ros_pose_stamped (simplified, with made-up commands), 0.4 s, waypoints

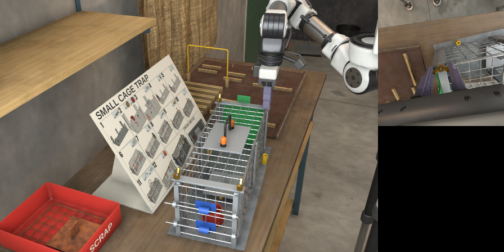R 492 172 179, 0 0 -100, -11 99 0, 31. Base. Camera 265 1237 732, 35 -78 -51, -92 -40 -2
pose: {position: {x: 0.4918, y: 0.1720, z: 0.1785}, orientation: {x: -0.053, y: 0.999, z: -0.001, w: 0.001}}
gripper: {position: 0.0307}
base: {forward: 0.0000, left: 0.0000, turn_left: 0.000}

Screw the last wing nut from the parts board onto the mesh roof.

pose: {position: {x: 0.4917, y: 0.1720, z: 0.1785}, orientation: {x: -0.054, y: 0.999, z: -0.001, w: 0.001}}
gripper: {position: 0.0427}
base: {forward: 0.0000, left: 0.0001, turn_left: 0.000}
